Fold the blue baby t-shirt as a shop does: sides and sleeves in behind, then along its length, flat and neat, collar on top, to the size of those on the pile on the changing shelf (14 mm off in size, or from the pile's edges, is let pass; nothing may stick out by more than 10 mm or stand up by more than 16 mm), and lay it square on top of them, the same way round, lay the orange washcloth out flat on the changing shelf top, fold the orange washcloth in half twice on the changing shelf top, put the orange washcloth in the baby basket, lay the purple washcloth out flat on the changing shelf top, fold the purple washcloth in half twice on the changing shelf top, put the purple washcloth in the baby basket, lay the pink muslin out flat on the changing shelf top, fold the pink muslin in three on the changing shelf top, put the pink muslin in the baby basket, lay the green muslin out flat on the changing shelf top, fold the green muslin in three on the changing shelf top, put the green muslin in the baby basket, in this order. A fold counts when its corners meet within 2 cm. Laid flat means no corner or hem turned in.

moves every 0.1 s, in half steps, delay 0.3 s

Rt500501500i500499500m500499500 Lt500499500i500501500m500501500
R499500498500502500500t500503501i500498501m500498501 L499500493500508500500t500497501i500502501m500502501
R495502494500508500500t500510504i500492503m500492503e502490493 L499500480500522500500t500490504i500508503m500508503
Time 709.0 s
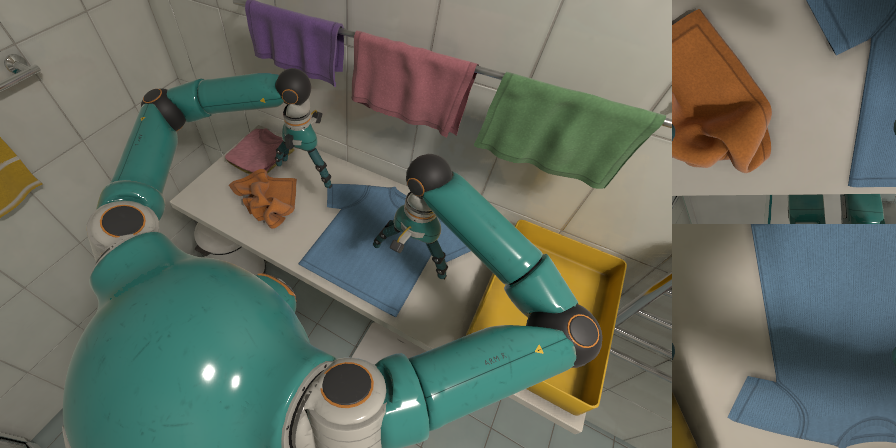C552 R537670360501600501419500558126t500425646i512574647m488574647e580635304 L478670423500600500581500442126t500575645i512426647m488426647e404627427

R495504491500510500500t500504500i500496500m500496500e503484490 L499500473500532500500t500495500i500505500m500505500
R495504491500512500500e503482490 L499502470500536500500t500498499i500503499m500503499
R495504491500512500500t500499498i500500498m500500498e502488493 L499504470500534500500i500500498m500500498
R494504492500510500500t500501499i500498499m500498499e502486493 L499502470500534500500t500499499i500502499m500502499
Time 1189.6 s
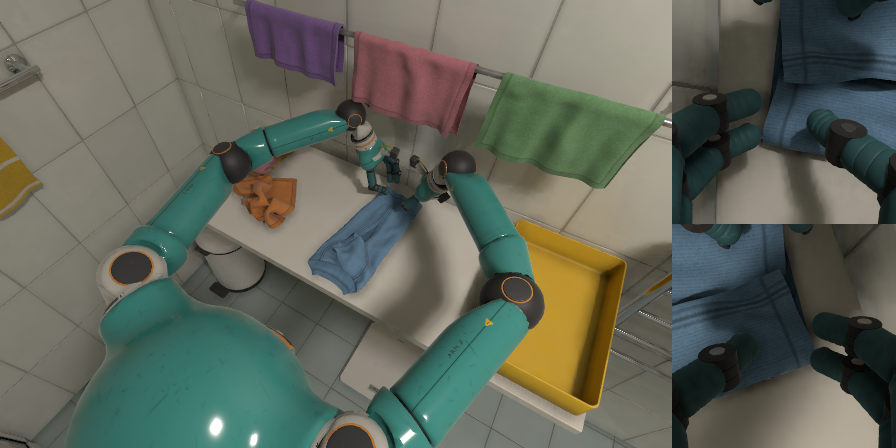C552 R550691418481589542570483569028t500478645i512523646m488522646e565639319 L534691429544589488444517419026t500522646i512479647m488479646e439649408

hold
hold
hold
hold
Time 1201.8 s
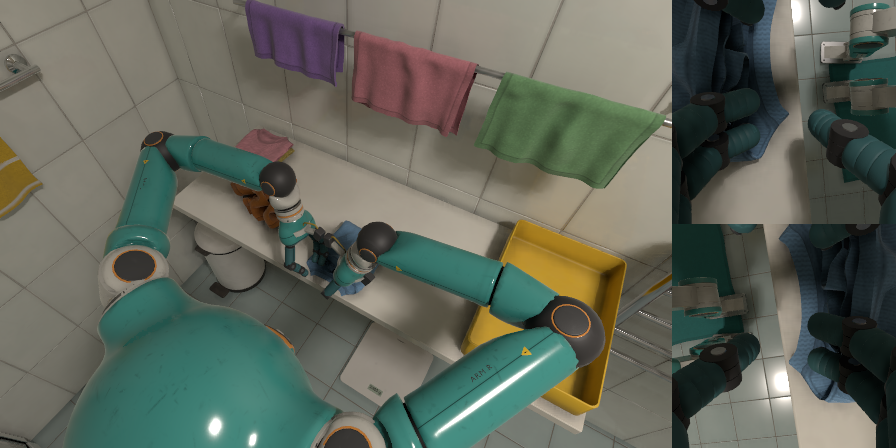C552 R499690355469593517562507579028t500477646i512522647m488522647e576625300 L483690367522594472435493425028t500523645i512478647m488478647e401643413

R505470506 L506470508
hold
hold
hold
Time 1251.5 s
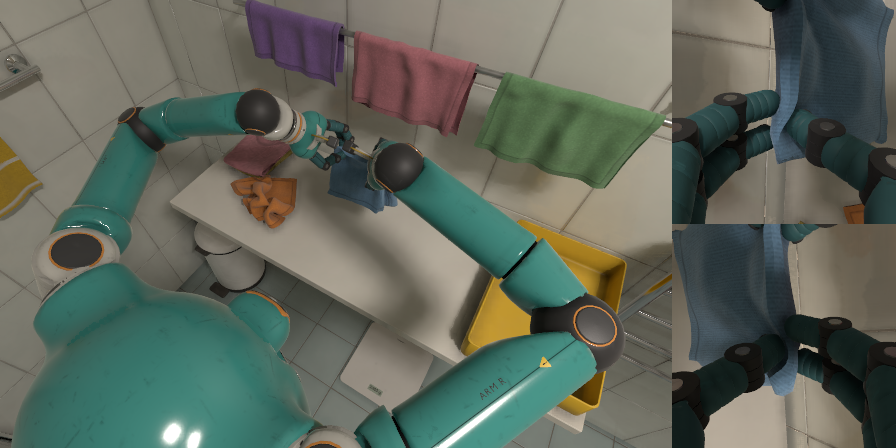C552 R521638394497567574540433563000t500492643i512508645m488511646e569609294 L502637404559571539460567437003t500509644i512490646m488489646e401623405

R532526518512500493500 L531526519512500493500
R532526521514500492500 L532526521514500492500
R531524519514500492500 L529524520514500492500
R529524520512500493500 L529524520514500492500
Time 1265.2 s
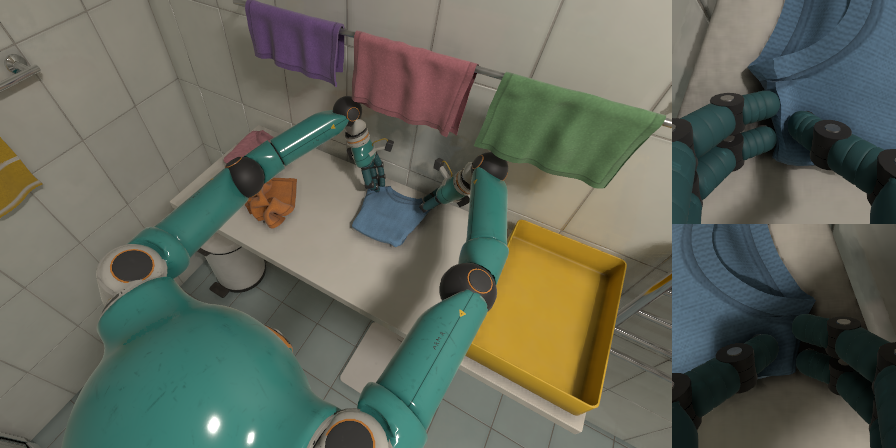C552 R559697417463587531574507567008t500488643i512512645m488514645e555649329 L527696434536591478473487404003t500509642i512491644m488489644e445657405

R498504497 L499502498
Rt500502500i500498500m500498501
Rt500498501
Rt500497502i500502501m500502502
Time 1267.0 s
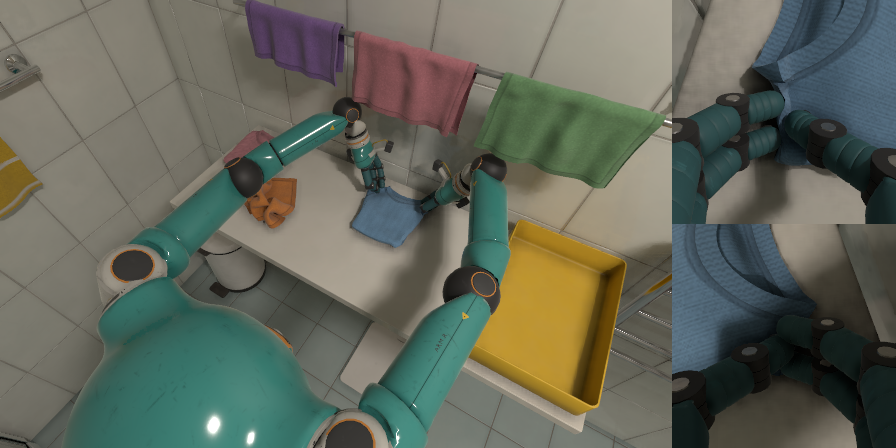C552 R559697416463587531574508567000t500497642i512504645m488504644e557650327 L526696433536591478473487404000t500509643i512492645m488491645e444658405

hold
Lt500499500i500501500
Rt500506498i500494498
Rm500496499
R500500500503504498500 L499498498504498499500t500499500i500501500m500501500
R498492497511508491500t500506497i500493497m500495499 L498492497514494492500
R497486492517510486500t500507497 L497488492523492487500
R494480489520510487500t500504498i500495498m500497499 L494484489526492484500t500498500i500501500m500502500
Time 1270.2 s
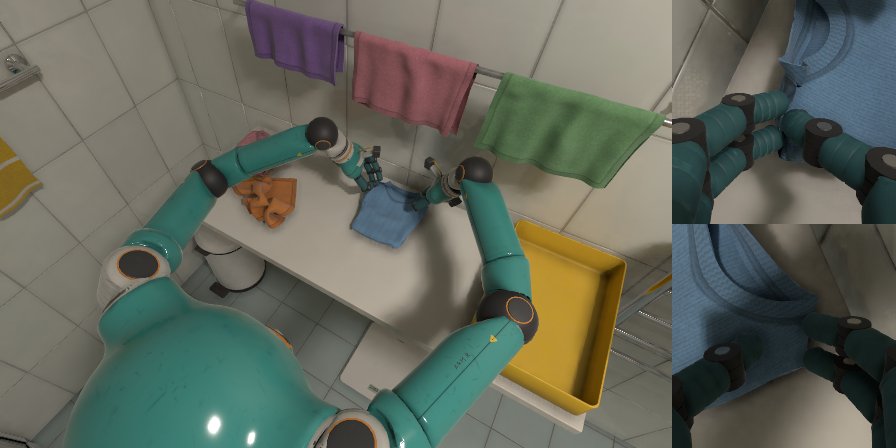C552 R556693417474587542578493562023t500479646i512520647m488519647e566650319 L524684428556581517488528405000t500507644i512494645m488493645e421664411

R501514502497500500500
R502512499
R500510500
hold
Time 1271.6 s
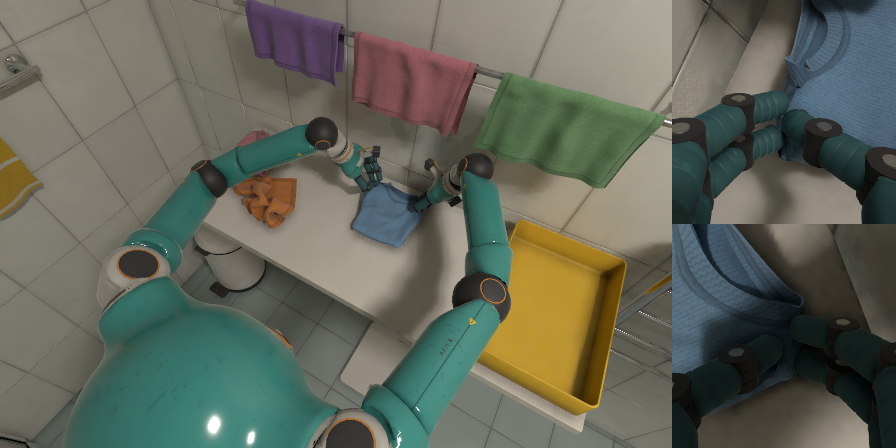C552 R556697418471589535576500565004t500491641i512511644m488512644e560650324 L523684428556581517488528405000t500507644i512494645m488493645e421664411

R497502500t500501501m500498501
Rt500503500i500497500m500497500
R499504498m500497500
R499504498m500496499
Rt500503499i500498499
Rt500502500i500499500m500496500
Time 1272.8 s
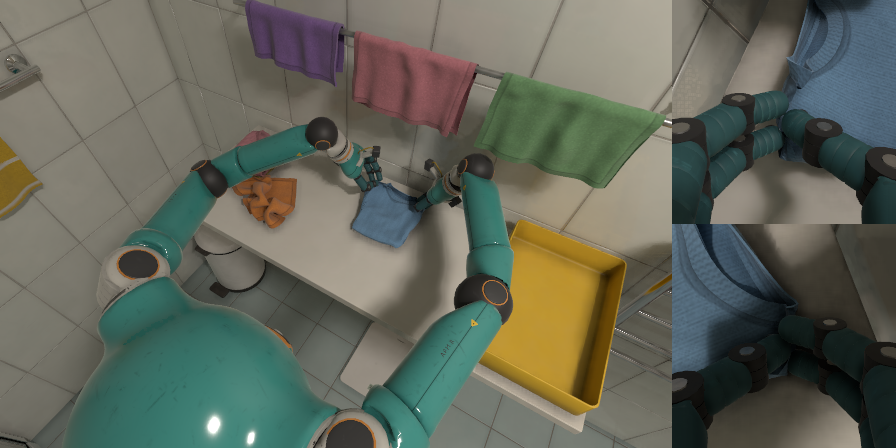C552 R556697417471589535576500565000t500495642i512505644m488508645e561651324 L523684428556581517488528405000t500507644i512494645m488493645e421664411

Rm500493498
Rt500506498
Rm500492498
Rt500506497i500496498
Rt500507497
Ri500495498
Rm500492497
hold
Rm500491497
R498500497503502498500
R495492494511506494500
R495484494515508490500
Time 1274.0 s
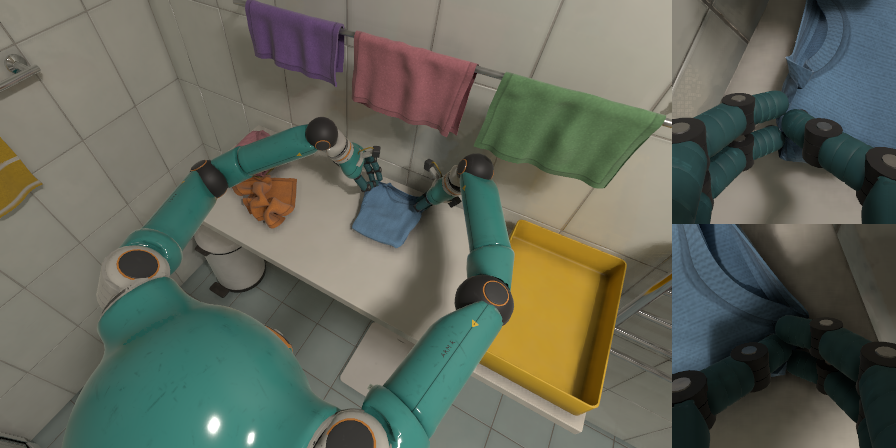C552 R556697417471589535576499565000t500496643i512504644m488508645e561650323 L523684428556581517488528405000t500507644i512494645m488493645e421664411

R495476491517506489500t500505498i500497499m500493498
R494476489515506490500t500501499i500500501m500496499
R494476489512506493500t500501500m500497499 L500500500
R493476491511504494500e518482475
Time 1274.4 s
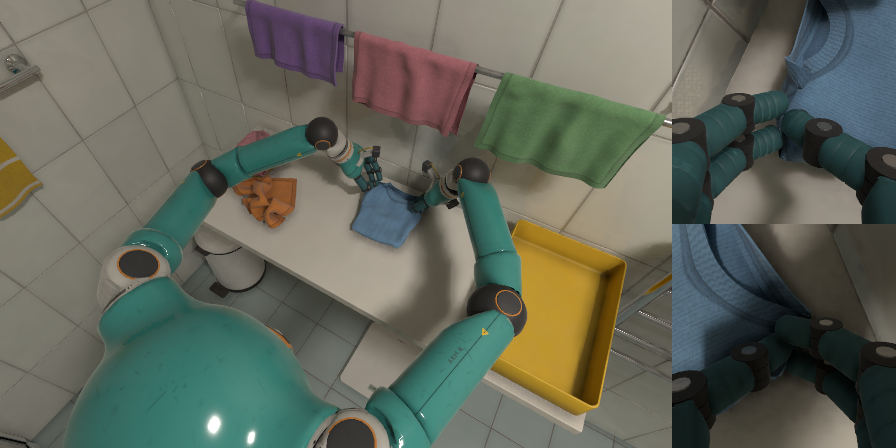C552 R555695416478587543579490561000t500495643i512503644m488507646e568650316 L524684428556581517488528405000t500507644i512494645m488493645e421664411

R493474491511504494500m500497499
R493474488511504494500t500503499m500496499
R492476486511504494500i500498499
R494482489509504495500
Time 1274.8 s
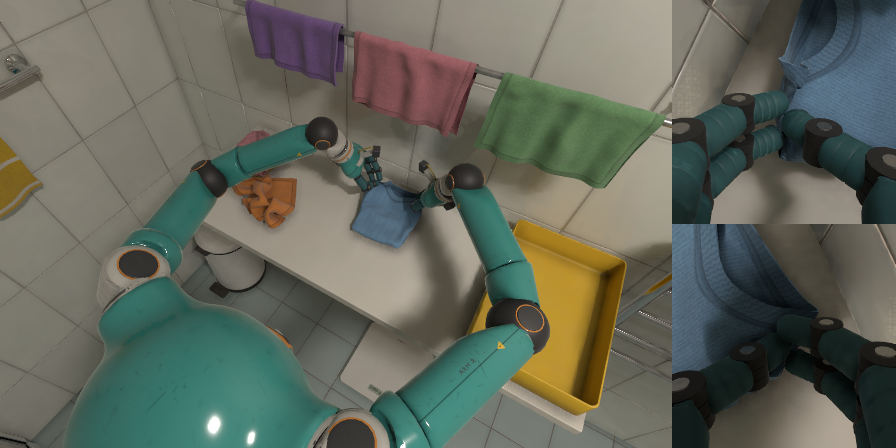C552 R554690415484585551580481557000t500495644i512504646m488507646e572648311 L524684428556581517488528405000t500507644i512494645m488493645e421664411

hold
R500500500500500500500
hold
hold
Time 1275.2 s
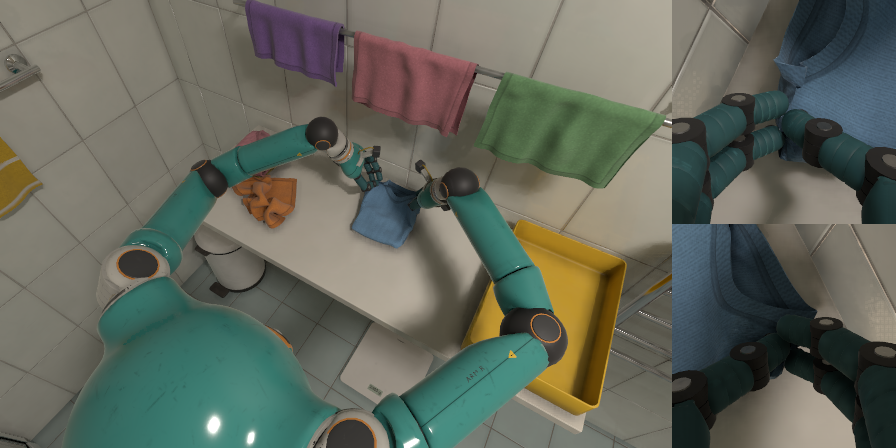C552 R553685412490581558581472552000t500495644i512504645m488507646e575645306 L524684428556581517488528405000t500507644i512494645m488493645e421664411

hold
R493486491500500497500 L495486491503500500500
R488470482501500494500 L489472483506500501500
R486464476502500493500 L487466477506500501500
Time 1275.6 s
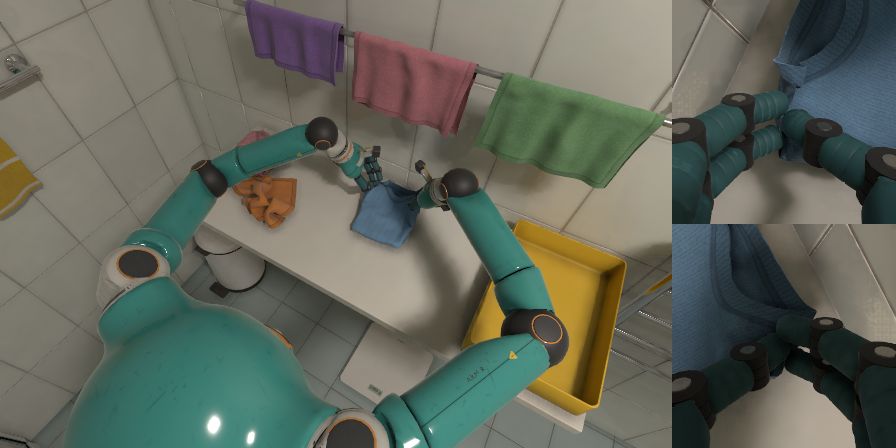C552 R553685412490581558580473553000t500495644i512504645m488507646e575645306 L524684428556581517488528405000t500507644i512494645m488493645e421664411

R484468477502500493500 L486470476506500501500
R484472474502500493500 L486472476506500501500
R484472474502500493500 L484472474506500501500
R483474472501500494500 L483476472506500501500
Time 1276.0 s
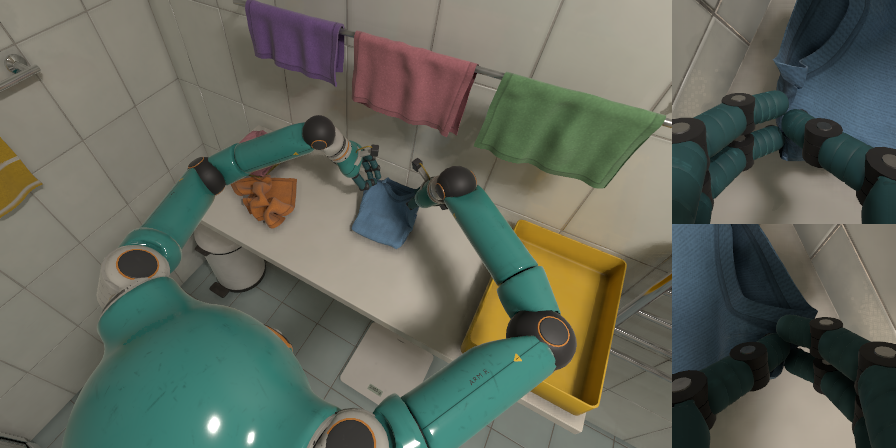C552 R550679408493581559579469552000t500495644i512504645m488507646e576641303 L521679424555581520488531406000t500507644i512494645m488493645e420661412

R480478472501500494500 L482478471506500501500
R481482469 L482482468
R481482467497498500500 L482482468
R480482465 L480482465498500501500
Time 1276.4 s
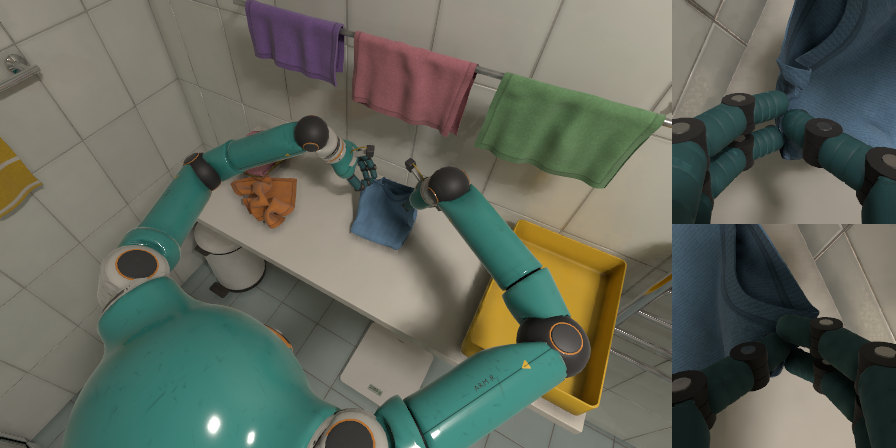C552 R547674403497580560578464552000t500495644i512504645m488507646e578638300 L518673418555580524488536407000t500507644i512494645m488493645e418659413

R477482465 L477482465497502502500
R476486463498498501500 L477486462e496498501
R476488460497498502500 L477488462e497500500
R477492462 L477492462497500502500
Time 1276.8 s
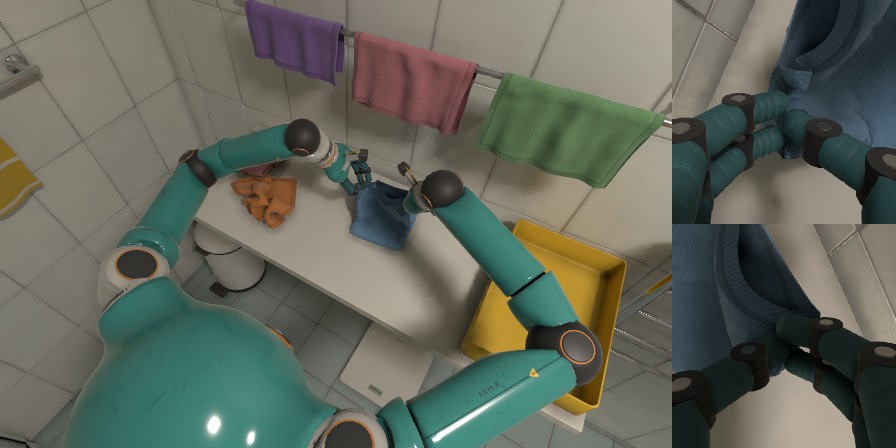C552 R543670397497580559577464552000t500495644i512504645m488507646e579636297 L514670412555580524488536408000t500507644i512494645m488493645e416657413

R477494462496500501500 L477494462
R477500462496498501500 L477500462494502502500
R477502462495496504500 L477504462494504502500
R477508462494498505500 L477508462495504504500
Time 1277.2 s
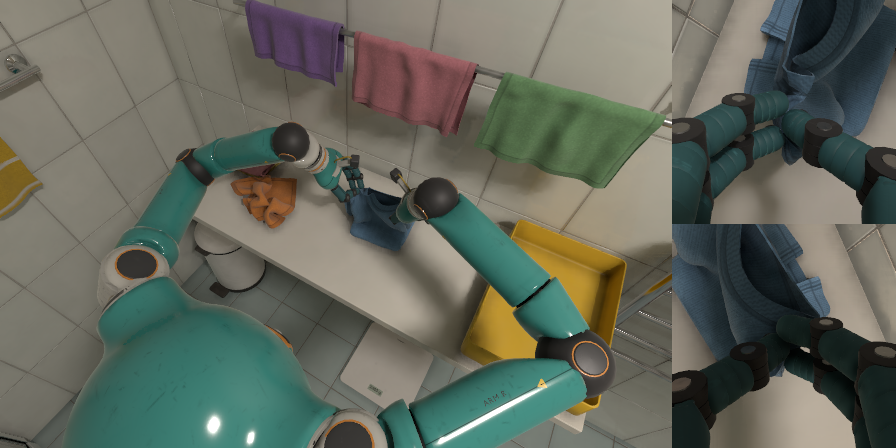C552 R537667387496581558577465553000t500495644i512504645m488507646e580633292 L508667403554581522486535407000t500507644i512494645m488493645e415656413

R477512462492498503500 L476512460494502505500
R477516462494496502500e505494483 L476516463492502503500
R477518462495496504500 L479518463492504503500
R477518465494498505500 L480518465495504504500
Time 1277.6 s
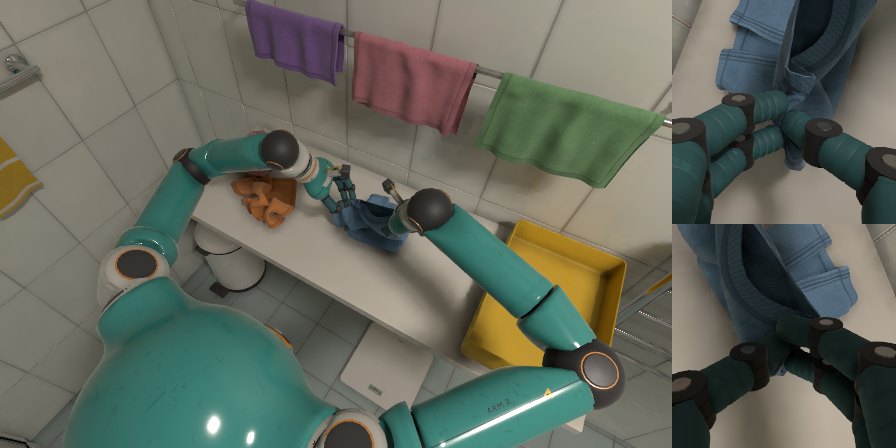C552 R533668380493583556577469556000t500495644i512504645m488507646e581633290 L504668396553582519484532407000t500507644i512494645m488493645e414657413

R479518468492498503500 L481518467495502504500
R482520471492496503500 L481520469494502505500
R483522472494496505500 L482522471492504506500
R483524472494496505500 L484524474492504503500
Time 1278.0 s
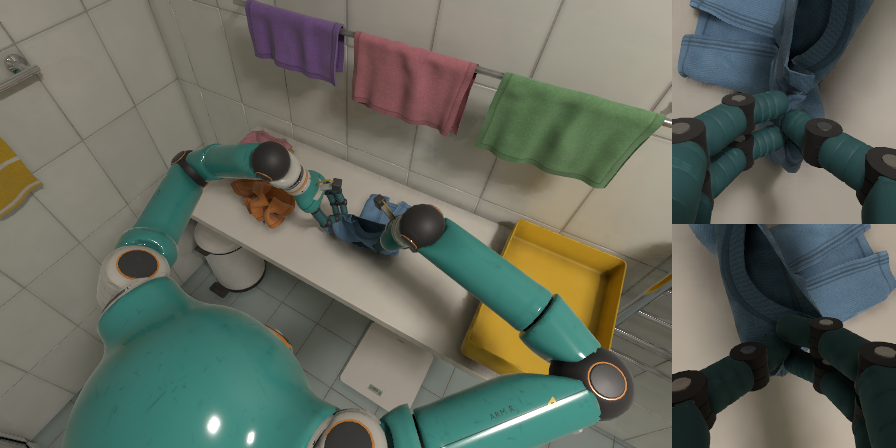C552 R527672372490585552577473558000t500495644i512504645m488507646e582632286 L499671388551585514481527406000t500507644i512494645m488493645e412658413

R484528474492496503500 L484526474492504503500
R486530476492496503500 L484528477494504505500
R487530477494498505500 L487530477494504505500
R488530479494498505500 L487532477492502503500
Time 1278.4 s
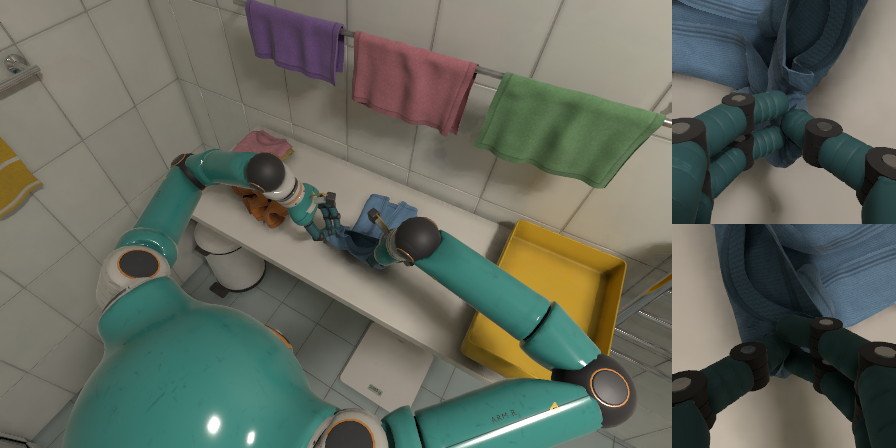C552 R523677365486587547576479562000t500495644i512504645m488507646e583635284 L494677381549587508478522405000t500507644i512494645m488493645e410662413

R487528480492496503500 L488530479492502503500
R487528480494496502500 L488530482494504505500
R488528482495498504500 L488528482494504505500
R491528482494498505500 L488528482494504505500
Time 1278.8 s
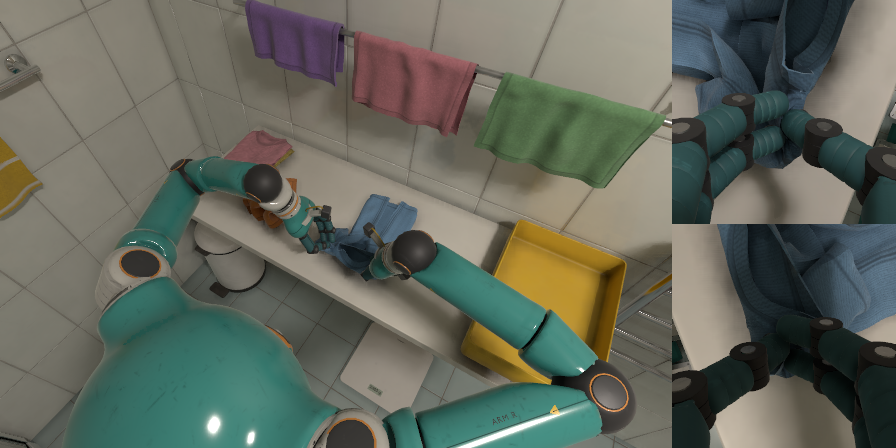C552 R520684360482589543575484564000t500495644i512504645m488507646e584637284 L491683376546589503475516404000t500507644i512494645m488494645e408666412

R491528482492496503500 L489528483494502502500
R490528485492496503500e502506499 L490528485494502502500
R490526487495498504500 L492526486495504504500
R497516492497498502500 L495516491497502502500
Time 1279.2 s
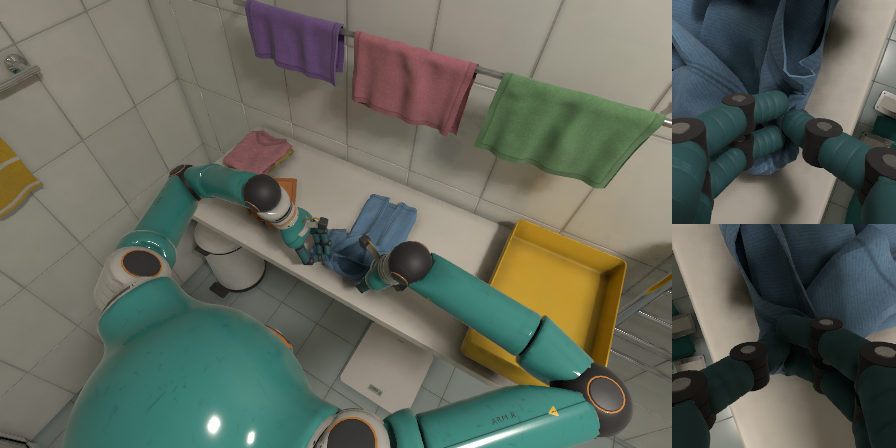C552 R518689357479590539574488566000t500495644i512504645m488507646e584640283 L489688372544590498473512405000t500507644i512494645m488494645e407668411

L498506497498500501500
R500500500
hold
hold
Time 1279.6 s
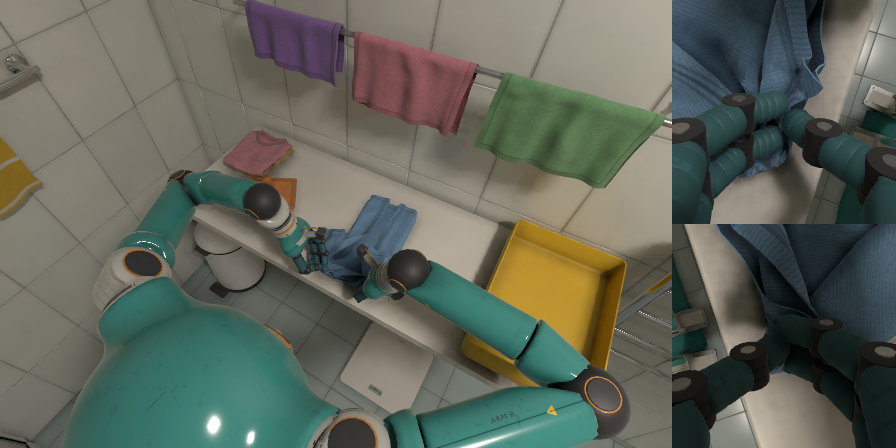C552 R516694354476591535573493568000t500495644i512504645m488507646e584641283 L487694369542591495471508405000t500507644i512494645m488494645e405672410

hold
hold
R499498498
hold
R500500500
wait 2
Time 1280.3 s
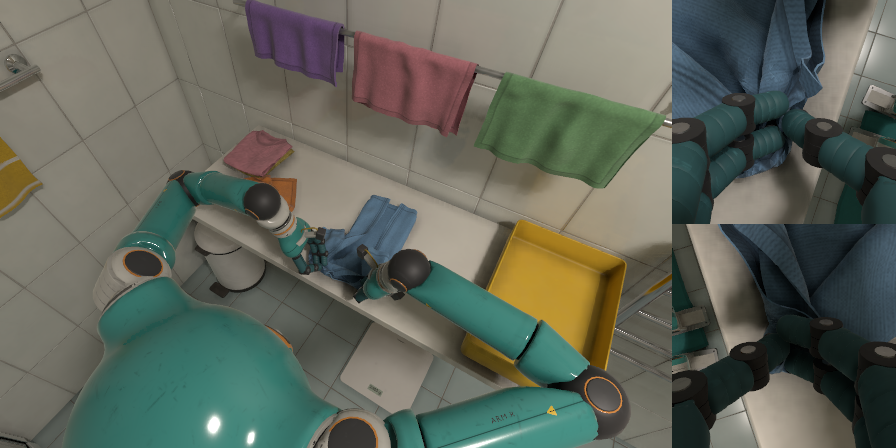C552 R516694354476591535573493568000t500495644i512504645m488507646e584641283 L487694369542591495471508405000t500507644i512494645m488494645e405672410

R498502501497500500500t500502499i500499499 L500502500498502504500i500501500m500501500
R498504501493498501500t500499500i500502500m500500499 L502504499495504507500t500502500i500497500m500498500
R500504500490496500500t500492501i500509501m500506500 L502504499493504508500t500507501i500493501m500493501
R500504500490496500500t500493501i500507501m500505500 L501504502495502509500i500493501
R499502498490496500500t500488501i500511501m500510500 L500502500496502508500t500509501i500490501m500491501
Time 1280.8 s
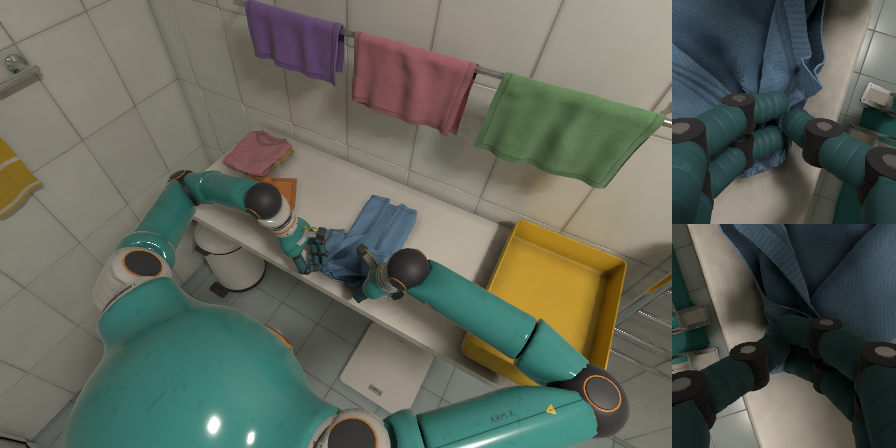C552 R516694354476592532572495569000t500494644i512505645m488507646e584641284 L487694369539592492469505405000t500508644i512494645m488493645e406672410

R499502498490496500500t500495501i500505501m500505501 L499502498496504508500t500505501i500494501m500495501
R496502495491496502500t500494500i500507500m500507500 L496504495495504507500t500505500i500494500m500495500
R494502492492498503500t500496500i500505500 L494504489494502505500t500504500i500496500m500496500
R490502485494498505500t500496500i500505500m500504500 L490502485492502503500
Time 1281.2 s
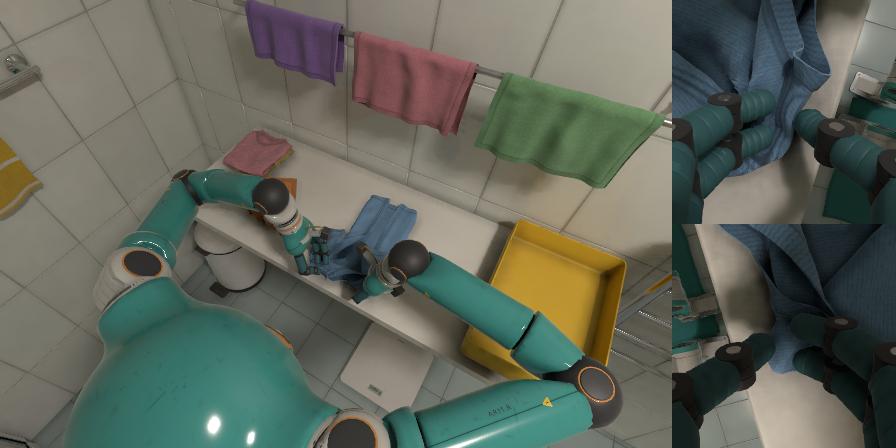C552 R516695353475593525570500571012t500484645i512514646m488514646e583641286 L487695369534593489468501405014t500516645i512485646m488485646e408671410

R488504479494498505500t500497500i500504500m500503500 L487502480492502503500t500503500i500497500m500497500
R487504477492498503500i500503500 L487502477494504505500
R488502479492496503500t500498500i500504500m500502500 L488502479494504505500t500502500i500498500m500497500
R490500485494496505500i500503501 L490502485494502505500m500498500
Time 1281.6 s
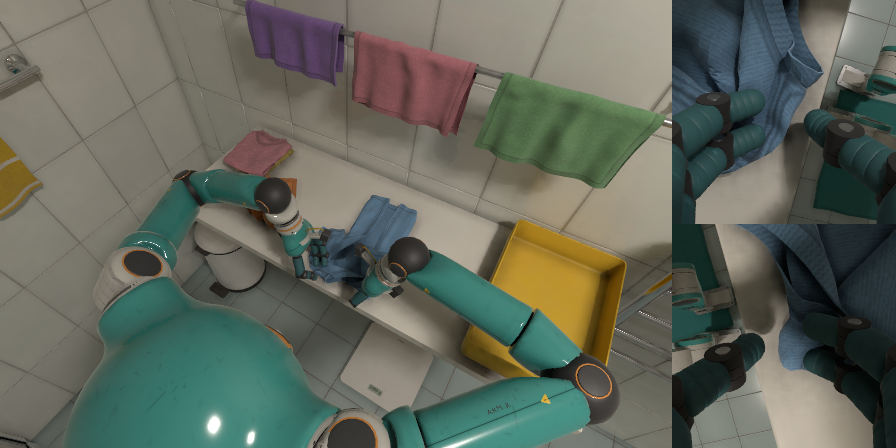C552 R514696350471594519569506572024t500479646i512520646m488520646e583642287 L485695366530594483466494406024t500521645i512480647m488481647e408672410

R494500489495498504500m500501500 L493500488494502502500i500499500
R495492494500500500500t500499500i500500501m500501500 L497492492500500500500i500499500
R498482497505502496500i500499500 L499482498505498496500t500501500i500499500m500499500
R500466500508504494500 L501466502508496494500
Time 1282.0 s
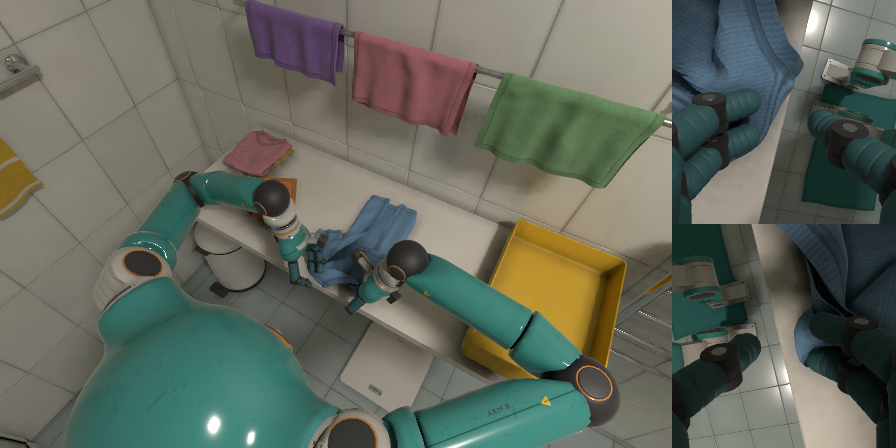C552 R511696347468594514567511573028t500477646i512523647m488522647e583642286 L482696362527594478464489407028t500523645i512478647m488478647e409673410

R502454503509504495500t500499500i500500499m500501500 L502452503509496495500i500499500
R505442506509504495500e496464495 L505442506509496495500
R506442508508504494500e498458494 L506440508508496497500
R504462505e496472498 L504462505505498496500
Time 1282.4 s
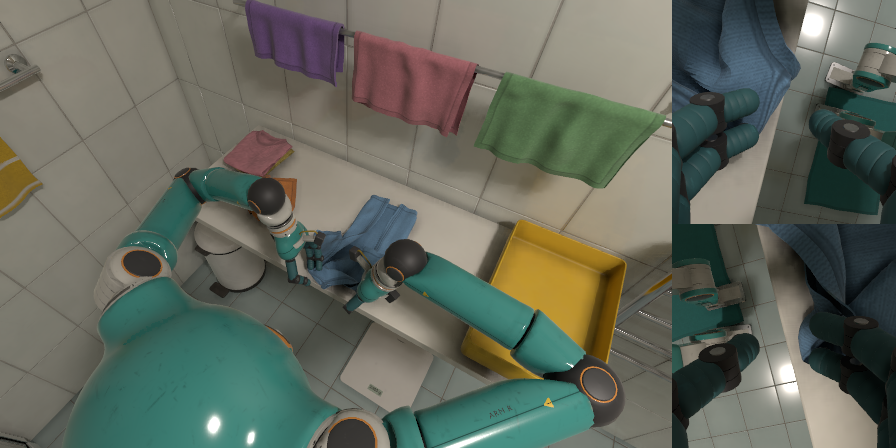C552 R511691346472594519569506572029t500477646i512523647m488522647e583640286 L482690362530594483465494406029t500524645i512478647m488477647e410670411

R500486503e498492501 L501486502
hold
hold
hold
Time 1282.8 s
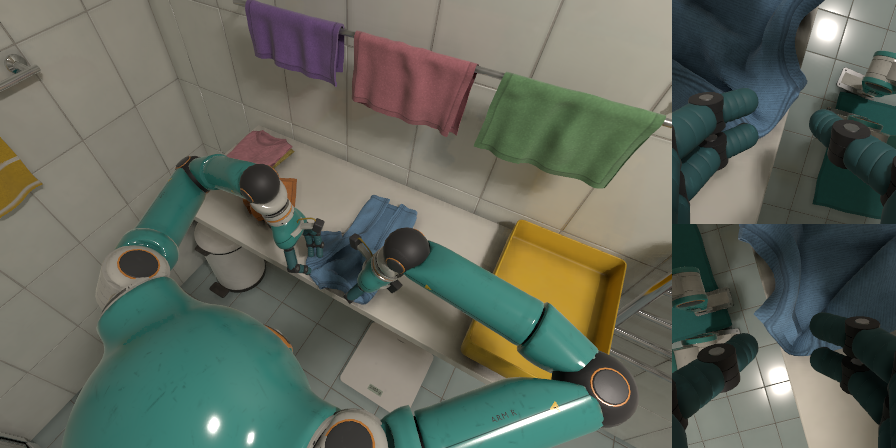C552 R512681348475594524570501571030t500476646i512523646m488523647e583633285 L483680363533594488467499406030t500524645i512477647m488477647e413662412

hold
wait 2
R508500529497492500500t500501500i500499500m500499500 L507502535501494504500i500501500m500501500e485482504
R516502559493484498500i500501500 L515504567502488509500e477472506
R518502570492482496500t500504499i500498500m500497499 L517506579502486512500t500496499i500503499m500503499e485478504
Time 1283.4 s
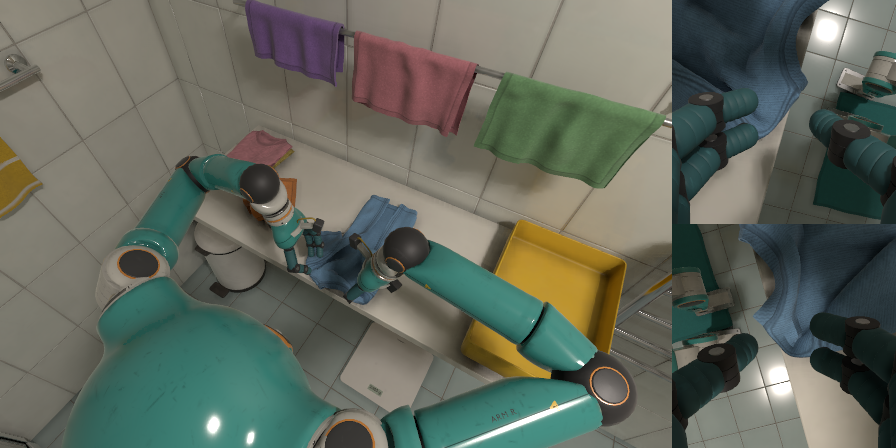C552 R512681348475594524570501571030t500476646i512523646m488523647e582633285 L483681363533594488467499406030t500524645i512477647m488477647e413662412

R517502566492482496500t500501500m500498500 L517506573502488512500t500498500i500501500m500501500
R517504560491482495500t500503499m500497500 L517508563503488510500t500497499i500503499m500503499e501486502
R519506556492482496500t500500501m500499500 L518512558503486510500t500501500i500499500m500499500e500474503
R519514556492484496500t500503500i500498500m500499500 L519522556503486510500t500498500i500502500m500502500e504480502
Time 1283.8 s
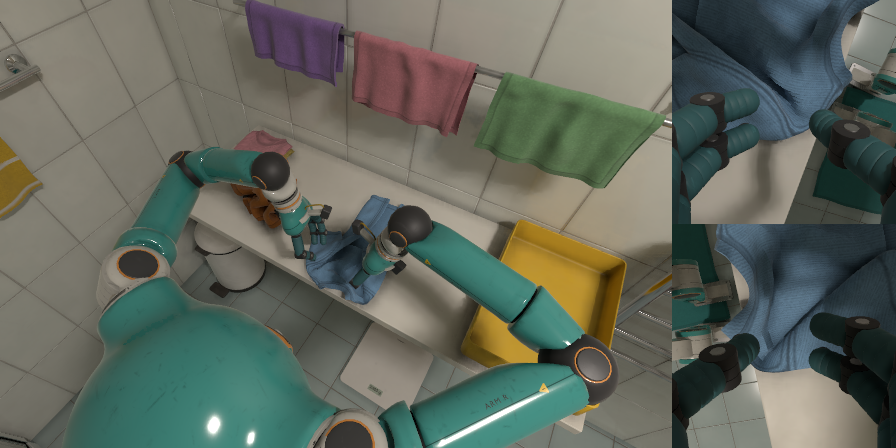C552 R515681359474595516562504578027t500478645i512522646m488521646e579636296 L486682376527596491475498403026t500522645i512479646m488479646e411658413

R521526555493484498500t500499500i500501500 L518532552503488510500t500500501i500500501m500500501
R516530546493484498500t500499500i500499500 L517536540503490510500t500498500i500502500m500502500
R512534534492486499500t500499500 L512538528503490510500t500501500i500499500m500499500
R507530518494490499500 L507534515502494506500t500501500i500501500m500500501
